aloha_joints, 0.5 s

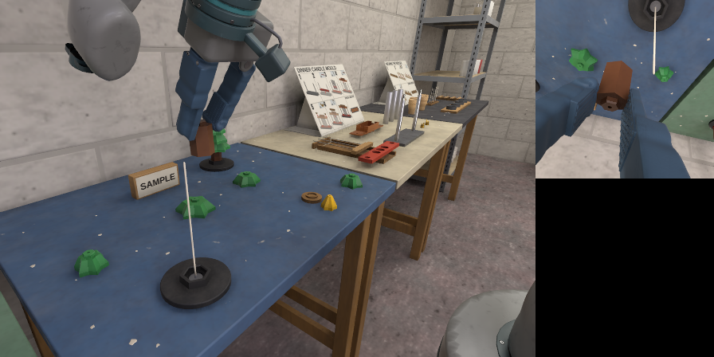R joints -41 -3 116 -23 42 45, 440 273 1036, 50 9 -86, -17 99 0, 27. Torso joints 30. Camera 66 435 1125, 73 -56 -38, -61 -79 1
[-0.721, -0.049, 2.031, -0.405, 0.735, 0.794, 0.30, 0.030]

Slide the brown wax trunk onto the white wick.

[-0.806, -0.029, 1.998, -0.417, 0.770, 0.862, 0.21, 0.030]
